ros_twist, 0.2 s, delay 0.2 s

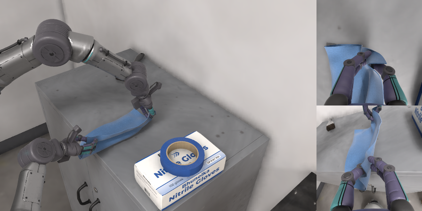R 298 168 69, 47 75 -46, 78 -60 -17, 0, tips 0 -5 98, 8 3 98, -8 6 98. L 439 318 53, 19 24 -95, 69 -72 -4, 0, tips 0 2 98, 8 -1 97, -8 -6 99. Camera 533 -398 662, -8 78 -62, 99 10 1

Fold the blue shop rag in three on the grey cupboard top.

right_twist: {linear: {x: -0.014, y: 0.009, z: -0.003}, angular: {x: -0.15, y: -0.22, z: 0.17}}
right_gripper: {position: 0.000}
right_thumb: {thumb_x: 0.000, thumb_y: 0.000, thumb_z: 0.000}
right_index: {index_x: 0.000, index_y: 0.000, index_z: 0.000}
right_middle: {middle_x: 0.000, middle_y: 0.000, middle_z: 0.000}
left_twist: {linear: {x: -0.015, y: 0.013, z: 0.008}, angular: {x: -0.14, y: -0.16, z: -0.02}}
left_gripper: {position: 0.000}
left_thumb: {thumb_x: 0.000, thumb_y: 0.000, thumb_z: 0.000}
left_index: {index_x: 0.000, index_y: 0.000, index_z: 0.000}
left_middle: {middle_x: 0.000, middle_y: 0.000, middle_z: 0.000}
